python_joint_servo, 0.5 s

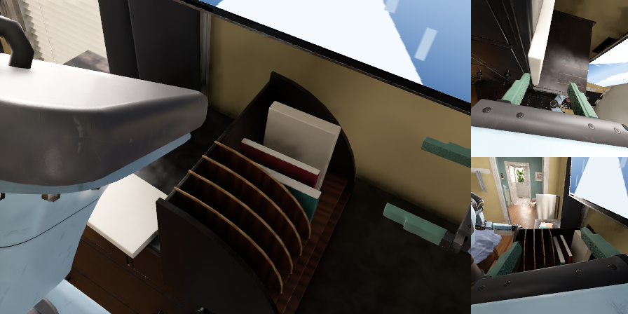R joints 50 40 -3 91 -59 89 -56, 461 -241 1405, 9 99 -12, 96 -5 27, 110. L joints -35 30 23 104 -47 63 -12, 297 328 1041, 64 -77 0, 0 0 100, 70. Torso joints 460. Camera -2 -213 1812, 62 32 -71, 53 -84 8
right.servo_j([0.870, 0.699, -0.057, 1.596, -1.023, 1.545, -0.985])
right.gripper.move(0.110)
left.servo_j([-0.609, 0.521, 0.398, 1.816, -0.815, 1.095, -0.213])
left.gripper.move(0.070)
torso.move(0.460)

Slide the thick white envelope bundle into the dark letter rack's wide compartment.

left.servo_j([-0.503, 0.483, 0.276, 1.754, -0.878, 1.036, -0.246])
left.gripper.move(0.044)
